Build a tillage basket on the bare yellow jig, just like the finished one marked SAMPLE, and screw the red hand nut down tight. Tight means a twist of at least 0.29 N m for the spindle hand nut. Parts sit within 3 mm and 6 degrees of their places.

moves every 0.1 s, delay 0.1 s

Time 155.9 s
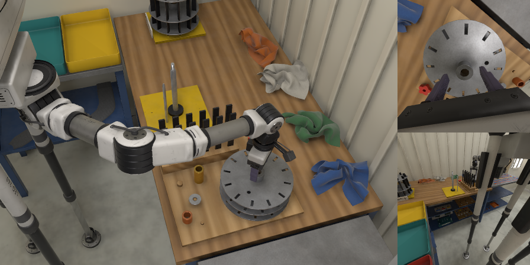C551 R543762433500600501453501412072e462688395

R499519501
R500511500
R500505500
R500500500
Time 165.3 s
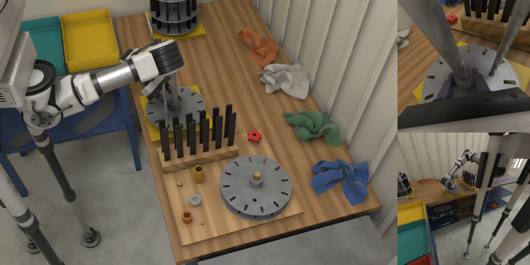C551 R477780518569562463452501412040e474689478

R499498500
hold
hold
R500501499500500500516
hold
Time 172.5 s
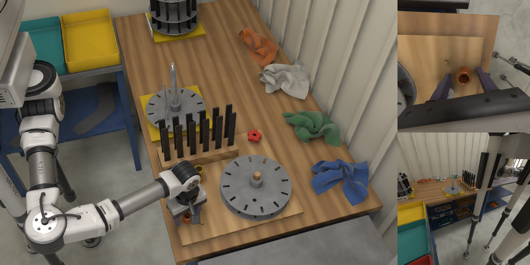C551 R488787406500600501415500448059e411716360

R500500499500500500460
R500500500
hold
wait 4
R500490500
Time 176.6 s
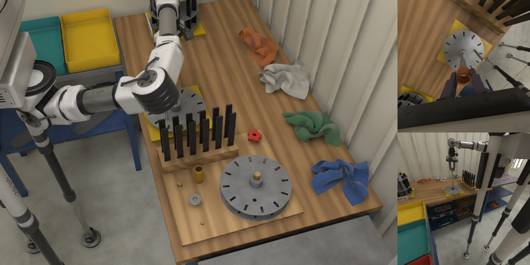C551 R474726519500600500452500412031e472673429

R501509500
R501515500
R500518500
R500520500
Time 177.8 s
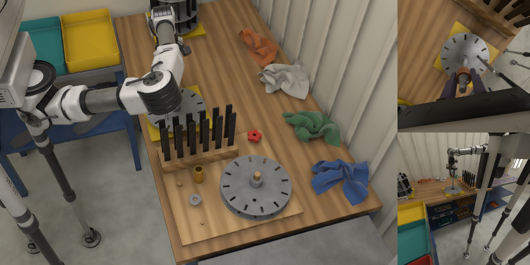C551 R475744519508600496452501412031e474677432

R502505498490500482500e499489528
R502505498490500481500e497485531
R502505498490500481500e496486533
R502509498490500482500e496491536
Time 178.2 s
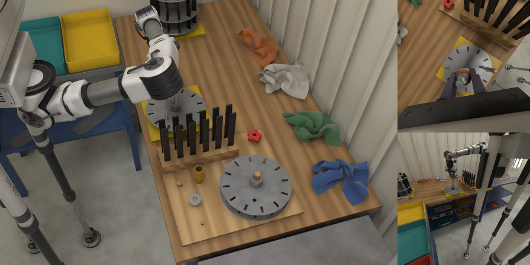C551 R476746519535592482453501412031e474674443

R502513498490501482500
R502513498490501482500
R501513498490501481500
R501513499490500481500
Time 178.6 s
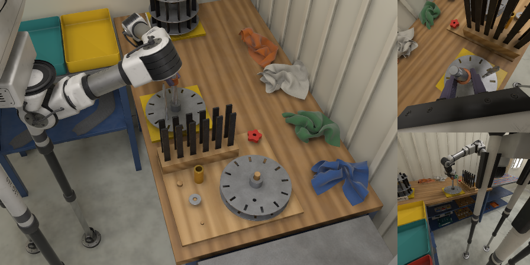C551 R476750518554580472452501412031e473671457

R501514499490500483500
R501519499494500490500
R500524499498500497500e499510516
R500530499501500501500e501511510
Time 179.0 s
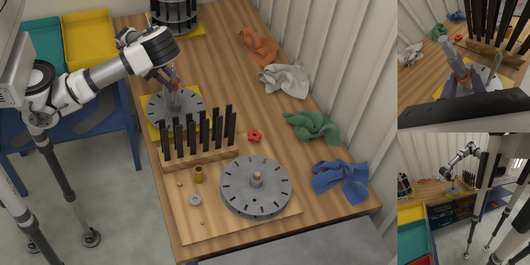C551 R477755518571560463453501412031e472675472

R500532499501500502500e503515507
R500530499501501503500
R500525499
R500519499
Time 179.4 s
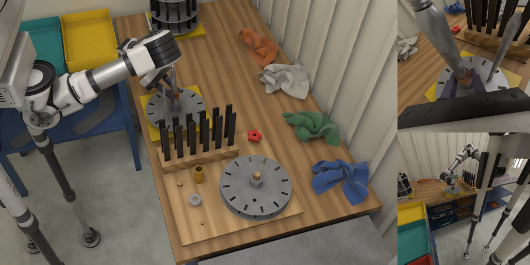C551 R477769518570561463453501412030e472681475

R500513499500500500500
R500507500
hold
hold
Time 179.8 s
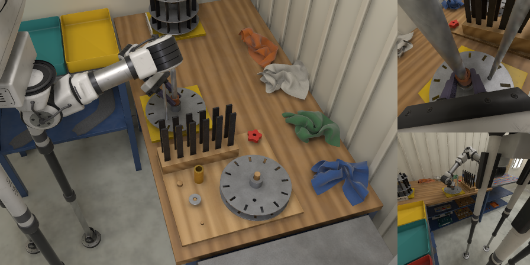C551 R477774518570561463452501412030e473685477

R500502499500500500518
hold
hold
hold
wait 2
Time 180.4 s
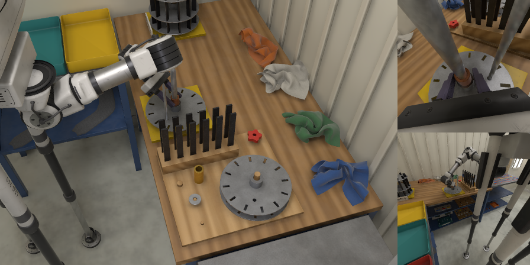C551 R477775518570561463452501412047e473685477

hold
hold
R493490505
R485479508500500501516
R482466510501499503500
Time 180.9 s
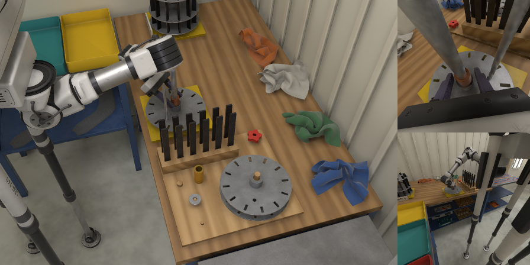C551 R476774518570561463452501412048e473685477

R485456508503498505500
R490449505504497508500
R493447502505496510500
R495446500505495511500e499474458
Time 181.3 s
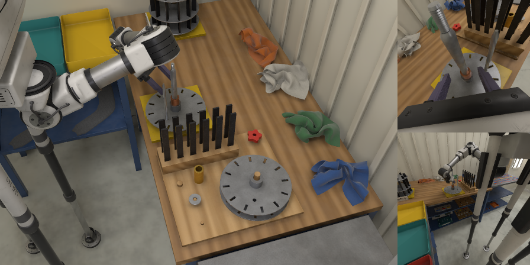C551 R470760521567566466454501411064e471674473

R497446497505495512500e503486452
R503448491505495513500e503491445
R509452484505494514500
R518464475505494514500
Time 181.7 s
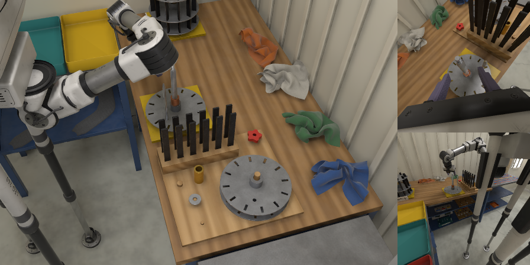C551 R469735520556580477461501408064e471666453

R526477468505494514500
R532491462505494515500
R535498459504494515500
R536501458504494515500
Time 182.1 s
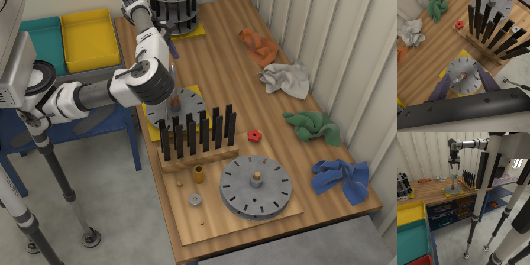C551 R478724508540591488470501405064e469668426

R536501458504494515500e488524450
R536500458503494515500e487520458
R536500458503495514500e488519466
R536500458502495513500e491518475
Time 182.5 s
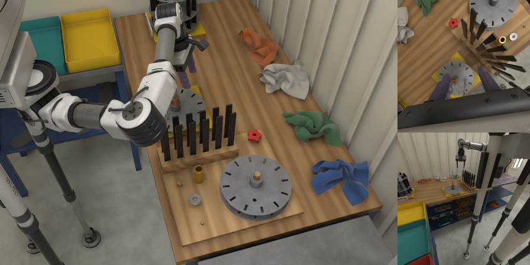C551 R492724491520598496478501402064e465678405

R536501457502495511500e493517481
R536502457501496510500e493508486
R536504457501497508500e494503490
R537506457500498504500e495505491
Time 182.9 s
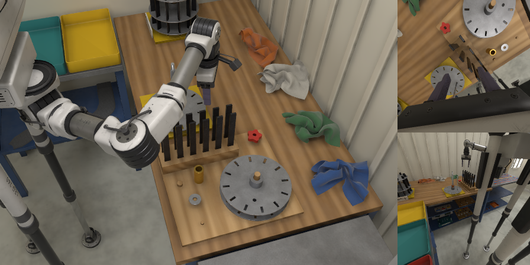C551 R507724474504600501485501401064e462684397

R537510457
R537514457
R536518458
R534524461
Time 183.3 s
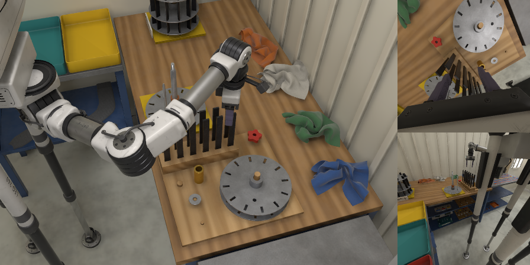C551 R522728456500600501487501401064e460687393

R532530463
R529537467
R526543471
R520549478
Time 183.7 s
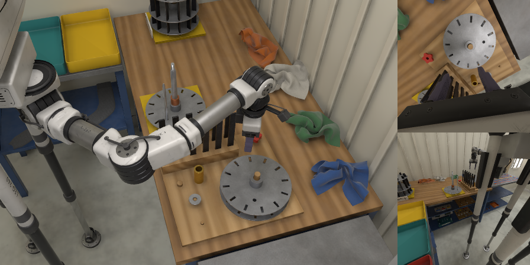C551 R535739441500600501486501401064e460693392

R515552484
R509553490
R506550494
R502541498
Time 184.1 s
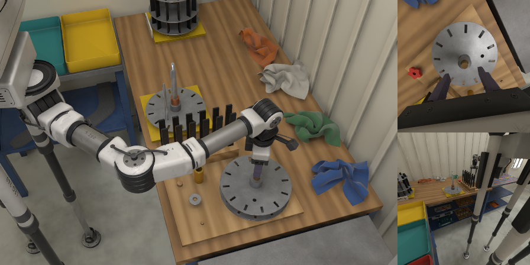C551 R542760433500600501486501401064e461703392

R501532500500500500500
R500524500
R500520500
R500512500
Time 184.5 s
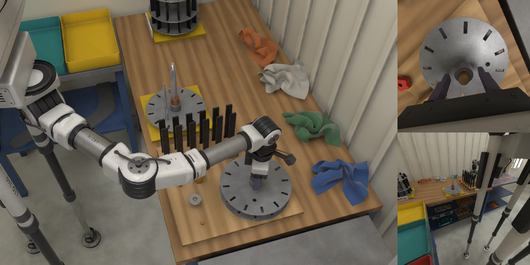C551 R542774433500600501486501401064e462710393

R500505501
hold
hold
R500500500500500500460
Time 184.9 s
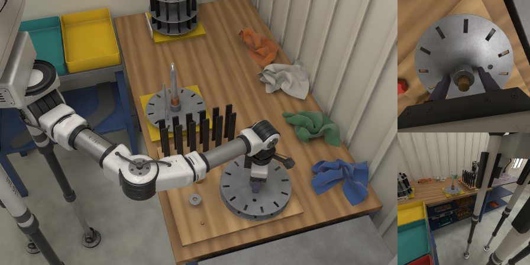C551 R542777433500600501486501401064e462712393

R500500500500500500460
R500500500500500500460
hold
R500500500500500500460
R500500500500500500460
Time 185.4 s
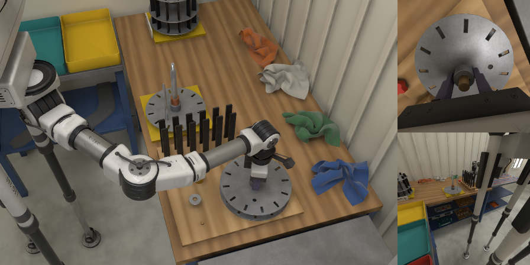C551 R542777433500600501486501401040e462712393

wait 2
R500490500
R500480500
R500468500
R500463501
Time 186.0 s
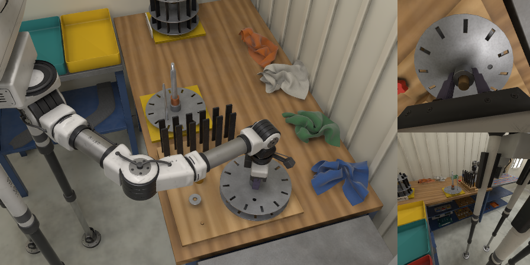C551 R542776433499600501486501401040e462711393

R500459501
R500460500
R499455501e501484501
R497451503500502500500e499482501
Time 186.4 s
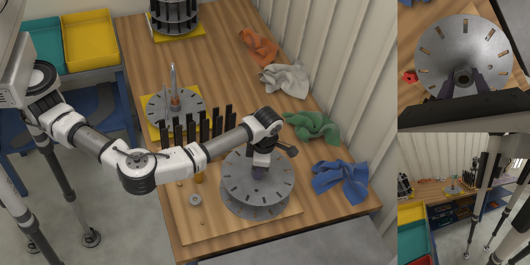C551 R543762433499600501486501401040e462704392

R494444508500503499500e500477502
R491441512500504499500e498471502
R485442518500504500500e497470503
R480446524500504500500e498473504
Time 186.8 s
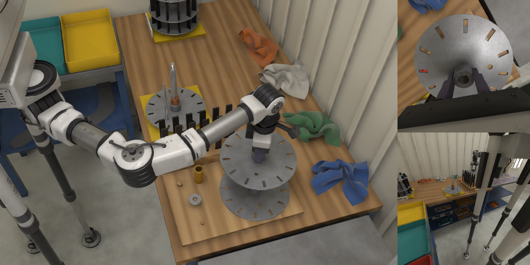C551 R540742435500600501482501402040e461696393

R475453532500504500500e496476503
R471460537500504500500e497479504
R467468541500504500500e498482505
R465475544500505500500e499484506
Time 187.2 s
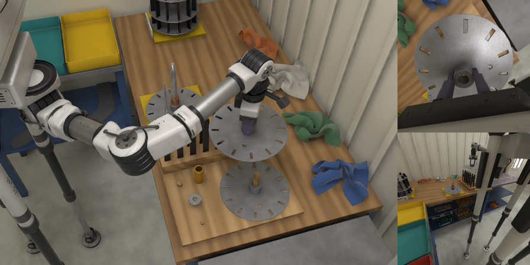C551 R533726445500600501477501403040e460686394

R464482546500505500500
R463487546500505500500
R463492546501504500500
R463495547501504500500
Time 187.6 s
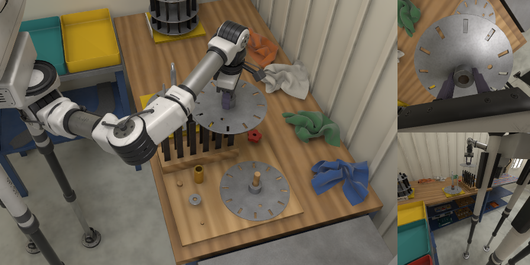C551 R517718465500600500469500405040e461680398

R463497547500505500500
R462498547500505500500
R462500547500505500500
R462500547501504500500
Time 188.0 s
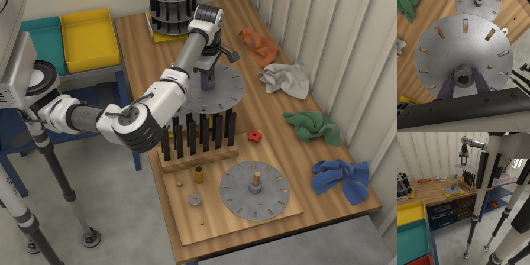C551 R502718484500600500462500408040e464677404

R463500547501504500500
R463500546500503500500e512495532
R463502546500503500500e512495535
R465504544500503500500
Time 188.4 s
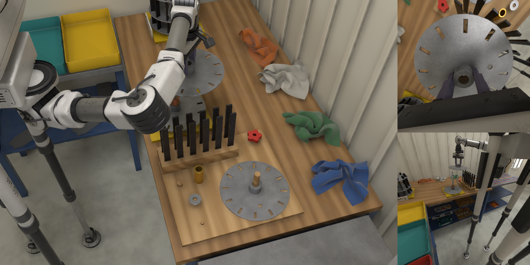C551 R487720503500600500456501410040e468674415

R472506535
R481506524501501500500
R491503511
hold
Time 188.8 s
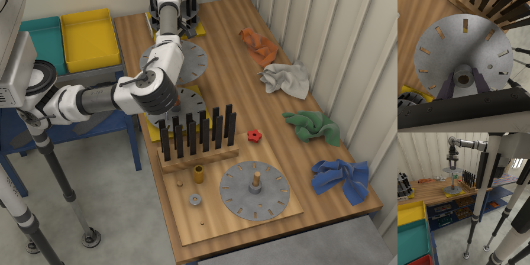C551 R475724518500600500453501412040e472672428

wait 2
R499495500
hold
R499497500
R499501499
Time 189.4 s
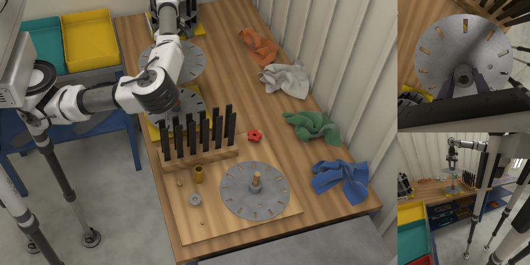C551 R475725519500600501453501412040e472673428

R499506499
R499509500
R499512500
R499515500
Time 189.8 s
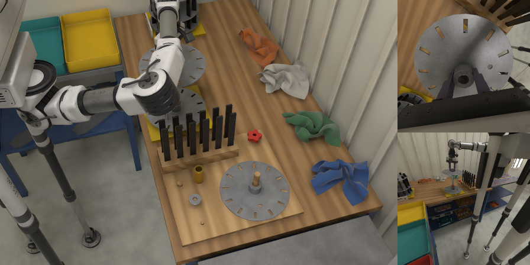C551 R475729519500600501453501412040e472674428

R499516499
R499516500
R499517499499500500500
R499518499
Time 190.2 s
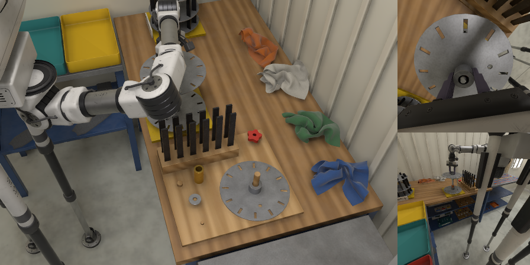C551 R475738519500600501453501412040e474677428

R499513499497500496500
R500506498495500490500
R500500498492500485500e500489518
R500501498491499483500e502496522
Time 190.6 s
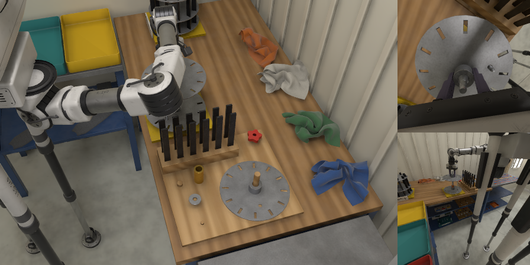C551 R475744519508600496452501412040e474678431

R500502498490499482500
R500502498490500482500e499490528
R500501498490499481500
R500502498490499481500
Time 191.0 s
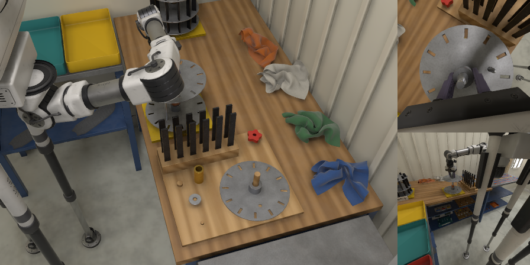C551 R476746518532593483452501412040e475675440

R500505498490499481500
R499507498490500482500
R499509498490500482500
R499510498490500481500
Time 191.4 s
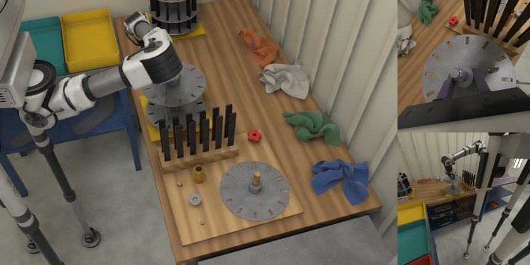C551 R476749518550582473452501412040e474672453

R499511499490499481500
R499511499490499482500
R499515499493499488500
R498521499498499496500
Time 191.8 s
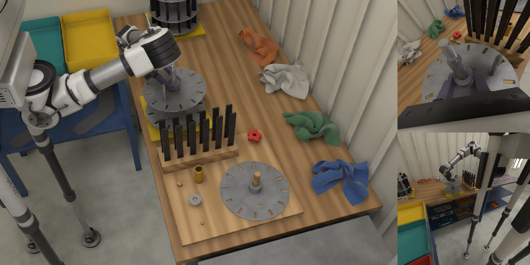C551 R477755518568564463452501412040e472674469

R498521499501499501500
R498515499
R498506499
hold
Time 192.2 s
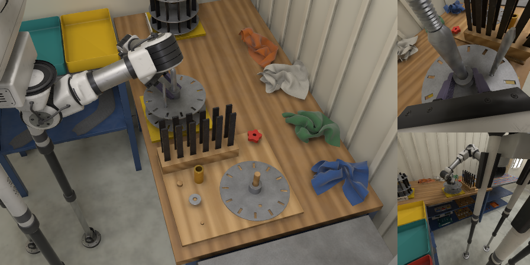C551 R477765518569563464453501412040e473680472

hold
R499500499500500499516
hold
hold
hold
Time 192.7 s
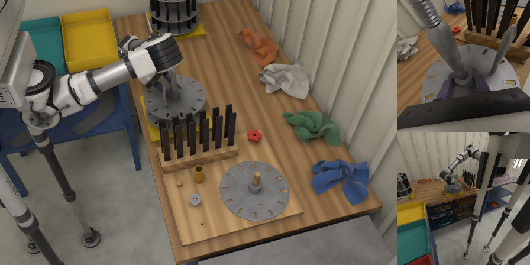C551 R477765518569562464453501412040e473680473

hold
hold
hold
hold
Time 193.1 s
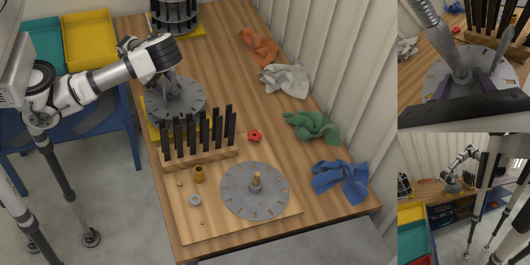C551 R476765518570562464453501412056e473681473

hold
hold
R493491503
R486480507500501500503
R482467509501502502500
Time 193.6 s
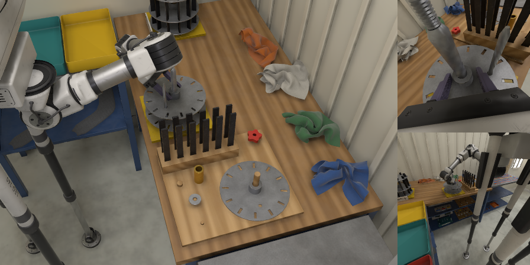C551 R475763519570562464453501412056e473680473

R483457508502503504500
R487450505503505505500
R489447501503506506500
R492446497504507507500
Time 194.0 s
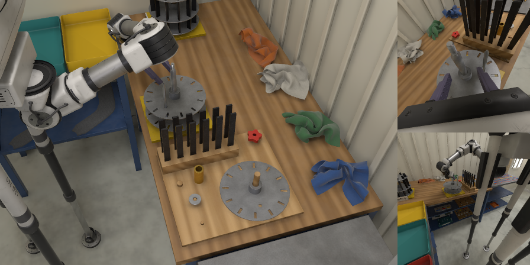C551 R468745521564567462448501414059e470672471

R494447492505507508500
R499455483505508508500
R505465474505508507500
R513481463505508507500
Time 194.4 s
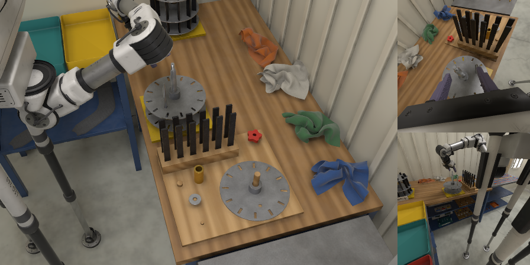C551 R467725517553576461440501420059e468661460

R518493455506508508500
R520500450507509508500
R521501449507509508500
R521501449507509508500e492516433
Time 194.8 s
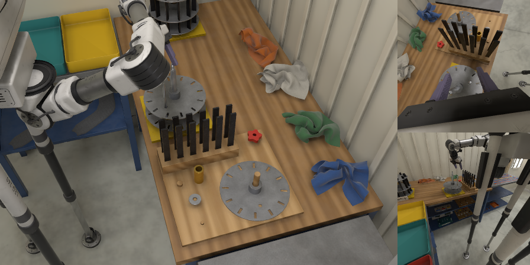C551 R474722498540584464431501428059e467660435

R521501449508509508500e488521434
R521503449509510508500
R521505450509510508500
R521508451509509507500
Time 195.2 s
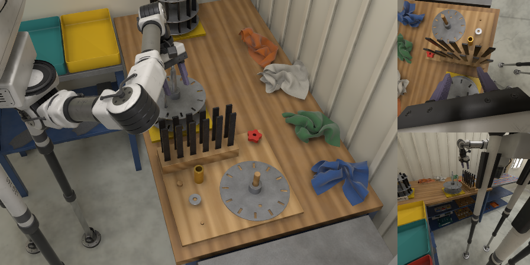C551 R482723478525592470422501437059e462667408

R521513451509509507500
R520520453509509506500
R518526456509509506500e472516464
R516533461508509505500e474514470
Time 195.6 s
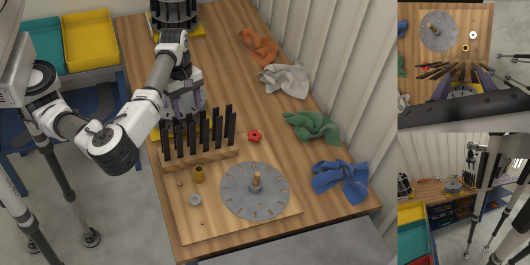C551 R490729458513597481415501448059e452678388

R514539465508508505500e479523474
R511546473508508504500e485535477
R509551479508507504500e488538481
R506553486507507503500
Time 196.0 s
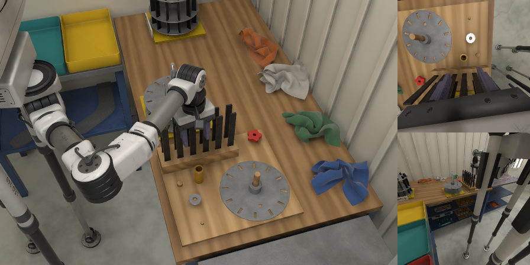C551 R496746445504600491409500458059e443687377

R504552490507506503500
R502543495505504502500
R501530498504503501500
R500515500
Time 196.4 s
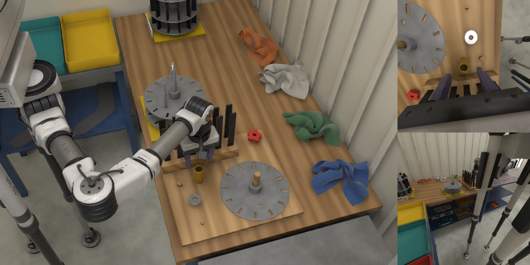C551 R497765442500600500406500465059e440701372

hold
hold
R500500500
R500501500
R499507501
